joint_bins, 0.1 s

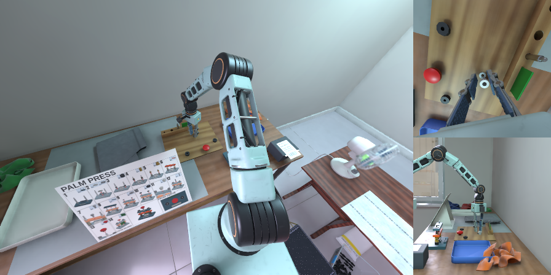R joints 7 57 23 83 -27 46 -106, 597 77 46, -1 0 -100, 75 67 0, 30. Torso joints 406. Base. Camera -6 119 736, 62 -13 -78, -21 -98 0

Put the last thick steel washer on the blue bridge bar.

128 129 128 128 128 127 128 56 128 128 128 128
